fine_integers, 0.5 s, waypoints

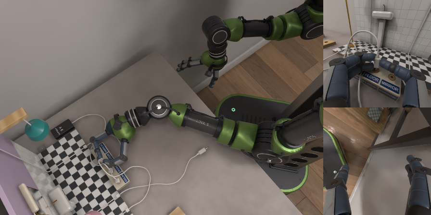R 374 -61 677, 43 18 -88, 90 -14 41, 126, tips 0 -75 146, 12 74 147, -12 74 147. L 603 362 828, 30 94 -13, 95 -30 0, 8, tips 0 13 129, 12 -12 131, -12 -13 131. Camera 379 499 1684, 9 -37 -92, -98 -20 -2
37448,-6123,67697,21524,19410,6770,12610,0,-7485,14559,1151,7364,14674,-1152,7364,14674,60323,36169,82752,-15411,-11260,-13560,827,0,1278,12868,1152,-1239,13053,-1151,-1280,13086

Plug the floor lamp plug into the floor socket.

37466,-6121,67695,21523,19410,6766,12610,0,-7483,14560,1151,7361,14675,-1152,7361,14675,60315,36068,82054,-15414,-11270,-13560,0,0,1074,12765,1151,-934,12953,-1152,-963,12967
